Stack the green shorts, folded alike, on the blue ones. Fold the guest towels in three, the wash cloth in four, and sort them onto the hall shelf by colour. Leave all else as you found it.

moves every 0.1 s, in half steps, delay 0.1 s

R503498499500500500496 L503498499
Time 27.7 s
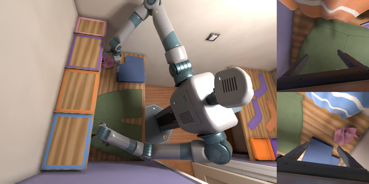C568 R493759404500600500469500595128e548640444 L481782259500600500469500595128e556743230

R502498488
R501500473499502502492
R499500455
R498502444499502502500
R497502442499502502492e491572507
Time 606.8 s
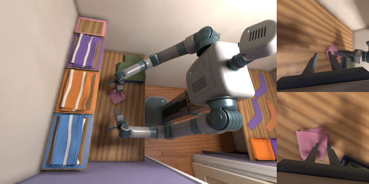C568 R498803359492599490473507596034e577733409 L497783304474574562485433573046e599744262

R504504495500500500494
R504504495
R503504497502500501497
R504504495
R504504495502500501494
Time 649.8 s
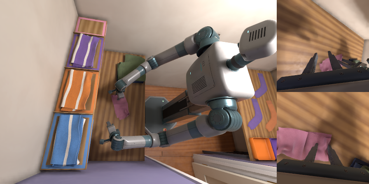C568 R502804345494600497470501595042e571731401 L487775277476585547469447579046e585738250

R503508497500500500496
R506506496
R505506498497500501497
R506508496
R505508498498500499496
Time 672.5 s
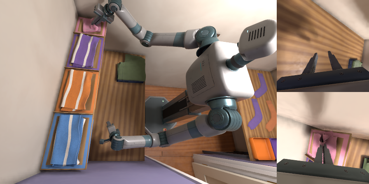C568 R448702453440579513579561502005e554704436 L487775277476585547469447579046e586738250

R515502501501500498514
R513500500500500500505
hold
hold
R503496499500500500506
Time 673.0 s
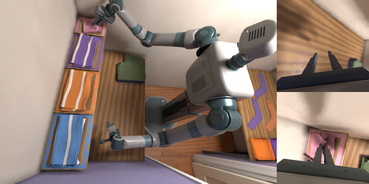C568 R451703453440579513580560502009e555705436 L487775277476585547469447579046e586738250

R503494499
R503494497500500500507
R504494499
R506494500500500500506
R510492501499500502500
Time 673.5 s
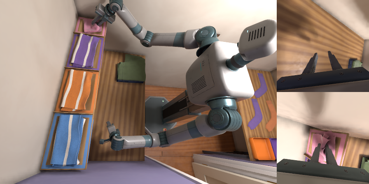C568 R451702453440579513580560502021e555705436 L487775277476585547469447579046e586738250

R513492500501500503506
R513492498501500504500
R515492499501500504500
R517490500500500506500
R522488499499500508500
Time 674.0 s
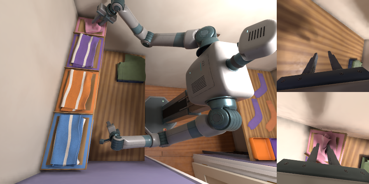C568 R453701453438578513578562502032e557706437 L487775277476585547469447579046e586738250

R526488499501500509500e525518509
R529488497500500511500
R529486497500500511500
R529484495500500513500
R530480494501500515500
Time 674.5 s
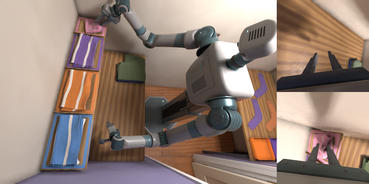C568 R457699453433573513574567502032e562711438 L487775277476585547469447579046e586738250

R531476492501500515500
R532466492500500517500
R533460490500500517500
R531460490501500515500
R527464490500500513500
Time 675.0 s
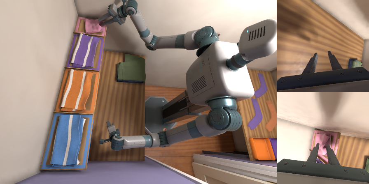C568 R465693452424564514565576502032e568716438 L487775277476585547469447579046e586738250

R520470492500500513500
R515476493
R510486495500498506500
hold
hold
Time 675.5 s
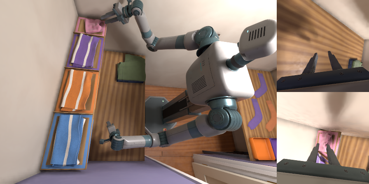C568 R469687450419557513558581502032e571718438 L487775277476585547469447579046e586738250

hold
R494496498500502500503
R484496498500502500495
R469494498
R458494500497500501496
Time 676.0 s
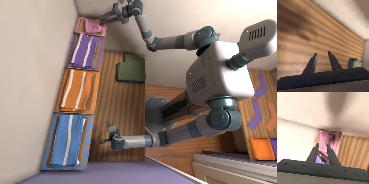C568 R467687450419557514558582502029e570718437 L487775277476585547469447579046e586738250

R451494500
R449496499497500501497
R451496500
R451496500497500501497
R452496498497498503500
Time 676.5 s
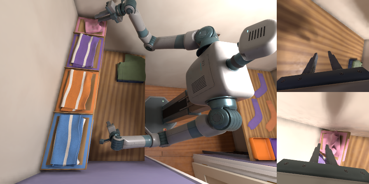C568 R456686450419557513558582501022e564714435 L486775277476585547469447579046e586738250

R452496498497498503497e475480493
R452494498e474478495
R453494500
R460496499499500502500
R471494498
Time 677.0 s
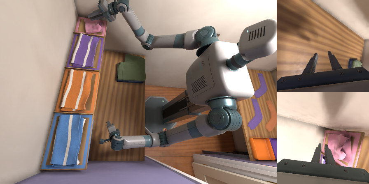C568 R444686450418557511557582500016e558710433 L487775277476585547469447579046e586738250

R486496497
R496494499499502502503
hold
R503496499500500500495
hold
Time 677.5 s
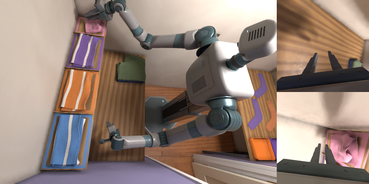C568 R440686450418556511556583499019e555708432 L487775277476585547469447579046e586738250

hold
hold
R511498500
R521498501500502500504
R534500501
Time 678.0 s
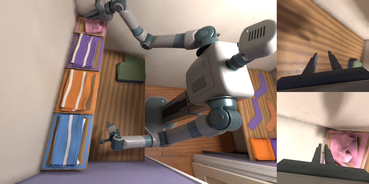C568 R441686450418556511556583499014e555708432 L486775277476585547469447579046e586738250

R540500501500504500505
R544502503
R543504505501504498500
R542506506
R542508506501504498505
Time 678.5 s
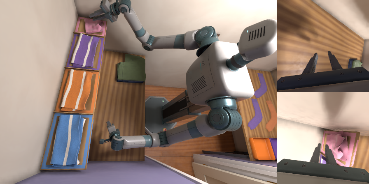C568 R449687451418556513557582498020e560712433 L487775277476585547469447579046e586738250

R546510508500502500500
R548514508
R544518507
R536522506e533520509
R524526504501500498500
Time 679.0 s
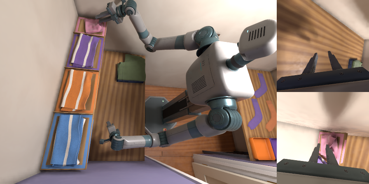C568 R458690453419556514557582497025e567717435 L487775277476585547469447579046e586738250

R513530505501500498505
R506530502499500497500
R502526501499500497500
R501514498
R503506499
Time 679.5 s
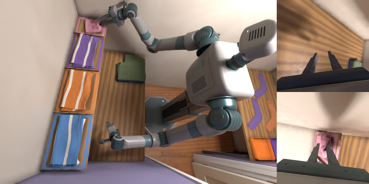C568 R461696454419558514558582497030e572720435 L487775277476585547469447579046e586738250

hold
R503498499500500500503
hold
R503498499500500500495
hold
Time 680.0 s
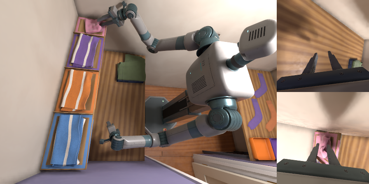C568 R461697454420558514558581497033e572721435 L487775277476585547469447579046e586738250

hold
R503496499
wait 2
R501498498
R498500499
R494502498
R491504497503500499500
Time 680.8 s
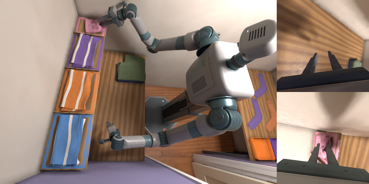C568 R460698454420558514558581497027e572721435 L487775277476585547469447579046e586738250

R491502495
R492500493
R494500492
R495500490
R496500488
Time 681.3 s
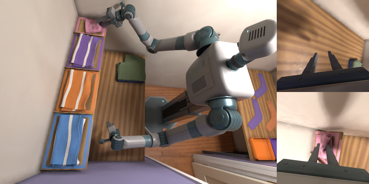C568 R458699453420559514559581498027e571720434 L487775277476585547469447579046e586738250

R496498486
R499498485
R499498485
R502498484
R502498484
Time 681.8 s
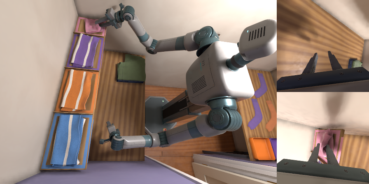C568 R457699450420558514559581498027e570721432 L487775277476585547469447579046e586738250

R503498484
R503498484
R503498484
R503496486
R503496486
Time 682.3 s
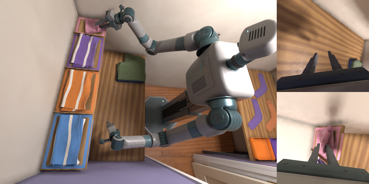C568 R457699447420558514559581498027e569721430 L487775277476585547469447579046e586738250

R503496484
R503498484
R505498485
R504498489
R505498491
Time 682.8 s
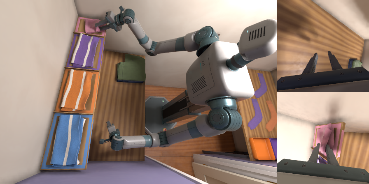C568 R457699444420558514559581498027e569722428 L487775277476585547469447579046e586738250

hold
hold
hold
R500498500
R496498501498498499503
R492500499498498499503
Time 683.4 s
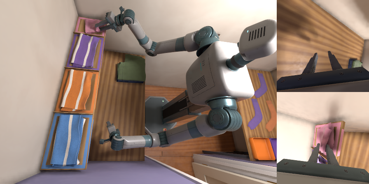C568 R457699443420559514559581498027e569722428 L487775277476585547469447579046e586738250

R492500499498500499489
R494502500
R496502499499500502491
R500504500
R504504499500500500493
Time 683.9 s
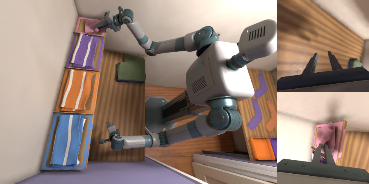C568 R455700443420559513559581497014e568721428 L486775277476585547469447579046e586738250

R506504500500500500493
R507504498
R507504498
R507504498
hold
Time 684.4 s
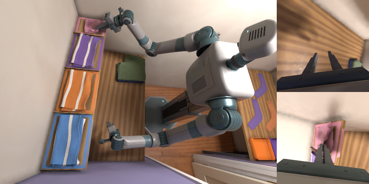C568 R456701443420559513559581497004e569723427 L487775277476585547469447579046e586738250

hold
hold
hold
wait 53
R504498499
R509496499
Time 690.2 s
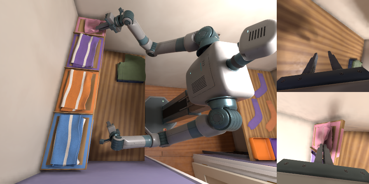C568 R456702443420559513559581497004e570723427 L487775277476585547469447579046e586738250

R511494500
R513492500502502501500
R513494500e504498508
R515494499e506500508
R515494501
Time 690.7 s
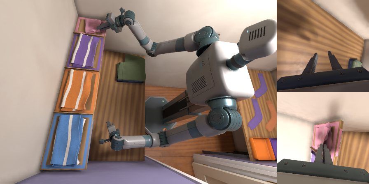C568 R458701443420558514559581497004e570723428 L487775277476585547469447579046e586738250

R515494501
R514496503
R516498502
R516498502
R515498501
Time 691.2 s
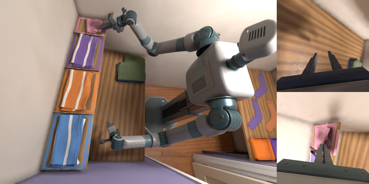C568 R461701444420558514558581497004e572724429 L487775277476585547469447579046e586738250

R515500501
R515500501
R513500500
R510500501
hold
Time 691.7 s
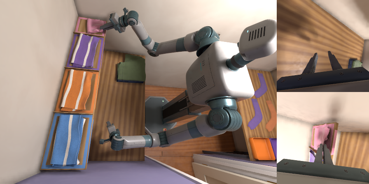C568 R464701444420558514558581497004e574725429 L487775277476585547469447579046e586738250

R504498499
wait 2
R501500496
R499502496499498497506
R498502493
R499500496500500500512
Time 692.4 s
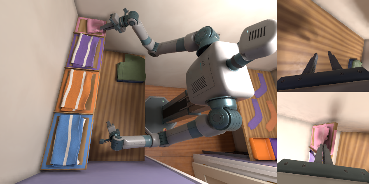C568 R464702444420559514559581497006e575725429 L487775277476585547469447579046e586738250

R499496496
R501492498500500500509
R504490499
R511492500500500500506
R516490502500500500500
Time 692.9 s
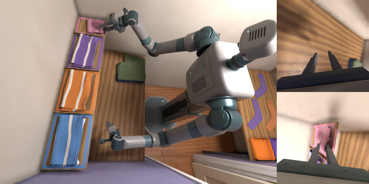C568 R464701443420559514559581497026e574725429 L487775277476585547469447579046e586738250

R521490501500500500507
R525486500
R528486499501500504508
R529478497
R529472495500500506510
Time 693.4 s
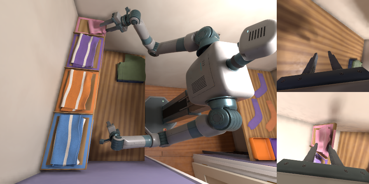C568 R467699443420558514559581497046e575725430 L487775277476585547469447579046e586738250

R527462495
R527456495500500506510
R524448493500500506500
R522446493500500506506
R516446491501500504500
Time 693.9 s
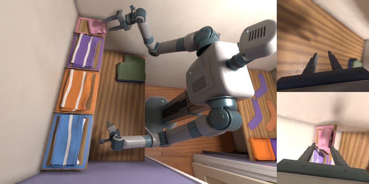C568 R474691442417554514554584497066e575725431 L487775277476585547469447579046e586738250

R512450489501500504500e478482509
R509462493501500504500
R506472496
R505484498
R503492497499500502505
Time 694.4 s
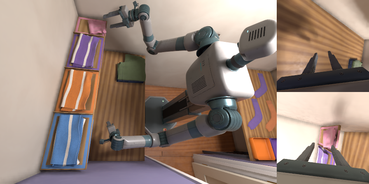C568 R476681441415551514551586497072e571722432 L487775277476585547469447579046e586738250

hold
R503498499500500500497
hold
hold
hold
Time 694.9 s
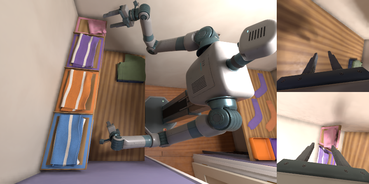C568 R476680441415551514551586497074e571722432 L487775277476585547469447579046e586738250

R494500500500498500495
R483502500501498498485
R471506503500498494500
R462510506501496492490
R457512508501496492500
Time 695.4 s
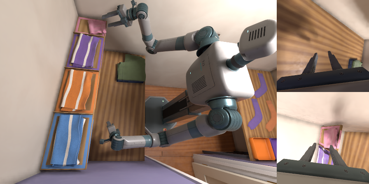C568 R472681441416553513553585498050e570720432 L487775277476585547469447579046e586738250

R455514507501496492490
R456514506501496492500
R458516506501496492491
R458518506501496492500
R457518508501496490492
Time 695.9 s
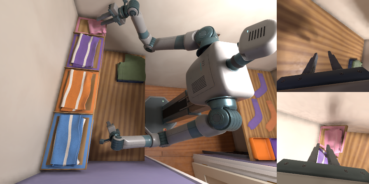C568 R462685443420558511559581500030e564716433 L487775277476585547469447579046e586738250

R455520507502494488500
R457520508500494487492
R457520508500494487500
R459520507500496487494
R464520506503496486500
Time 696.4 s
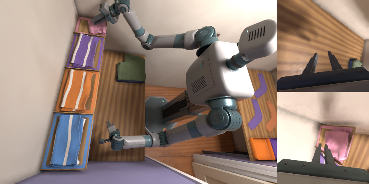C568 R450691445426567507567574503007e558710433 L486775277476585547469447579046e586738250

R468524506503496486500
R473528505502496488500
R477532505500498489494
R484532503
R491528501500500494500e496494501
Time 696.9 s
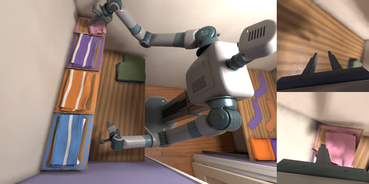C568 R443697446432573506574567506000e552704433 L487775277476585547469447579046e586738250

R496516499
hold
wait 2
R504498499
R506498502
R508500503
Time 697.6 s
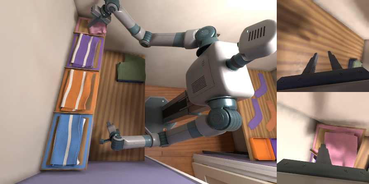C568 R442701446434575506575565506000e552703434 L487775277476585547469447579046e586738250

R509502503
R510504501
R511504500499502502500
R509506499
R505506498
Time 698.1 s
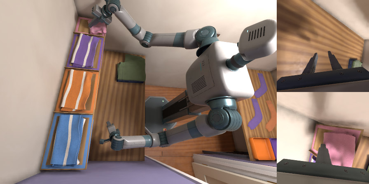C568 R443702447434575506575566506000e553705434 L487775277476585547469447579046e586738250

R503506499
R503508499
R503508499
R503498499
hold
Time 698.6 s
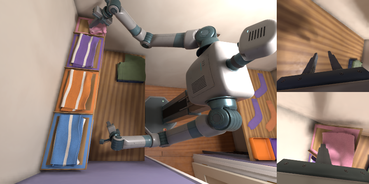C568 R444703447434575506575566505000e555706434 L487775277476585547469447579046e586738250

hold
hold
hold
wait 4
R500500500
R498500499500502500500
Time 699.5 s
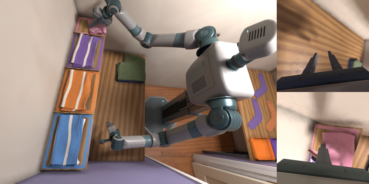C568 R444703447434575506575566505000e554706434 L487775277476585547469447579046e586738250

R496500501
R492500499500504500500
R491500501500506500500
R490498499500506500500
R492496499500506500500
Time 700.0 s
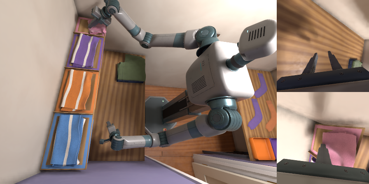C568 R442704447434575508575566503000e553705433 L487775277476585547469447579046e586738250

R492498497
R496498499
hold
hold
hold
R505492498502496501500
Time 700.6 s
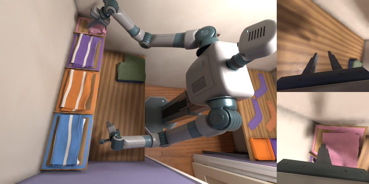C568 R440704447435575510575566501000e552704432 L487775277476585547469447579046e586738250

R510486497502490501500
R516486497
R520488498
R522496497
R520502498
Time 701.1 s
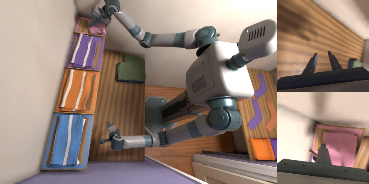C568 R442702447434575507575566505000e553704433 L487775277476585547469447579046e586738250

R515510499
R509512499
R504510499
R504508499
hold
